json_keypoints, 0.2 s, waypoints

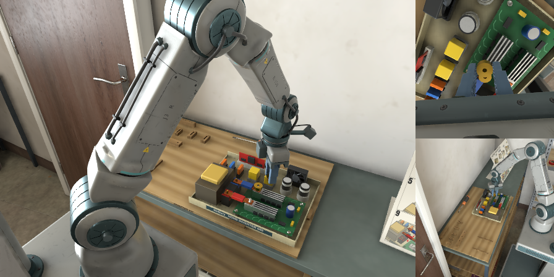R 482 -157 106, 1 0 -100, -77 -64 -1, 24. Base. Camera -158 -390 702, 67 47 -57, 56 -83 -2
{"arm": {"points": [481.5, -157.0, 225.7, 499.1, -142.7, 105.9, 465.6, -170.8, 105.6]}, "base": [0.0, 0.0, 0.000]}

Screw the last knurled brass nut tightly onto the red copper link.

{"arm": {"points": [445.7, -147.0, 225.6, 450.1, -137.4, 105.7, 440.6, -155.1, 105.6]}}
